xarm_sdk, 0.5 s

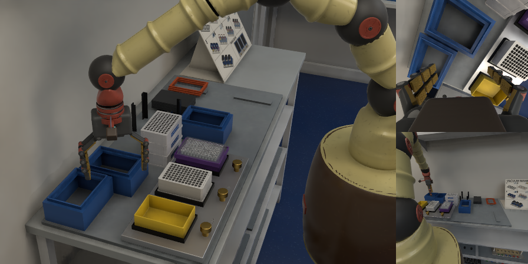R 714 124 977, -2 -1 -100, -96 -28 2, 129. Base. Camera 443 1133 1752, 5 -84 -53, -100 -8 3
arm.set_servo_cartesian([714.3, 123.7, 977.3, 178.9, -0.2, -73.5])
arm.set_gripper_position(833)
base.move(0.0, 0.0, 0.0)

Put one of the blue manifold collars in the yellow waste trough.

arm.set_servo_cartesian([796.9, 147.8, 964.6, 179.8, 0.0, -100.9])
base.move(0.0, 0.1, 0.0)
